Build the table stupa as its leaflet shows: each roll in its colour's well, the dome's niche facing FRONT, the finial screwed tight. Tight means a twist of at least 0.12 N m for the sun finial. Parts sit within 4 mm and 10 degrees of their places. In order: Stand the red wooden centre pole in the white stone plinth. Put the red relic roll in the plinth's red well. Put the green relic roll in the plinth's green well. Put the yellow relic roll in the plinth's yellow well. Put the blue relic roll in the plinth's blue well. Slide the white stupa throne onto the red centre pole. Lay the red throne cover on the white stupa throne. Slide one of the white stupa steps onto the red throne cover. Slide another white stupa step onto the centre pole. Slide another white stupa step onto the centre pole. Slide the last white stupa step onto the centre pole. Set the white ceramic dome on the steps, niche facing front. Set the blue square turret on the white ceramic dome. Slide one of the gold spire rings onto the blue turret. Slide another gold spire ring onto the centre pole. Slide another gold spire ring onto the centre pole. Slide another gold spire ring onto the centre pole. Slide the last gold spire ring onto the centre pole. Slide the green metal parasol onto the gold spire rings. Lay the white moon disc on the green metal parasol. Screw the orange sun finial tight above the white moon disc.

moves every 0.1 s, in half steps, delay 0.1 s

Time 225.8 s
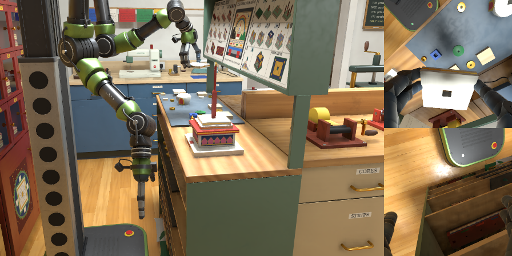C516 R465628492504598521502479598126t500412637i512587638m488587638e407517537 L503535626515598491556499583077t500548645i512454646m488453646e409518634

L524440371498540501500
L524444371497540500500
L524448371499540498500
L526454369499540498500
L529458370499540498500
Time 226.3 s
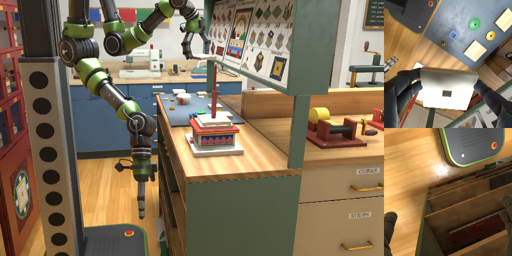C516 R465628492504598521502479598126t500412637i512587638m488587638e407517537 L508524599511599487578500563077t500548645i512454646m488453646e422516626

L530460371497540500500
L533460372497540500500
L530462368497540500500
L529466367500538500500
L527472368500534500500
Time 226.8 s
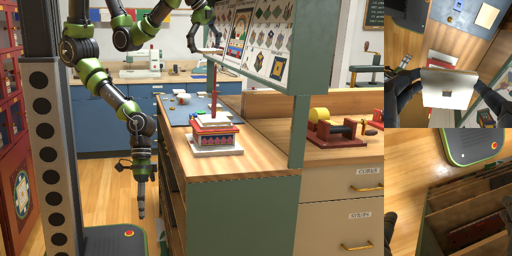C516 R465628492504598521502479598126t500412637i512587638m488587638e407517537 L514516571507599484592500538077t500548645i512454646m488453646e435509613

L527480371499528498500
L525494382497520500500
L522508397497514500500
L515522428
L509528456
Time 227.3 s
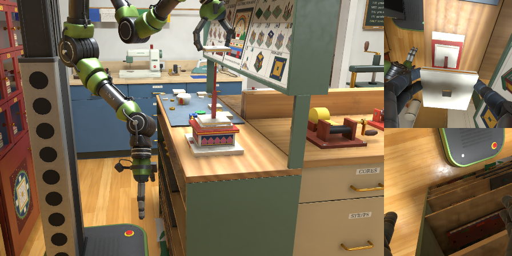C516 R465628492504598521502479598126t500412637i512587638m488587638e407517537 L520513545503599484598500519077t500548645i512454646m488453646e444500599

L504524482
hold
L498502501499500498500
hold
hold
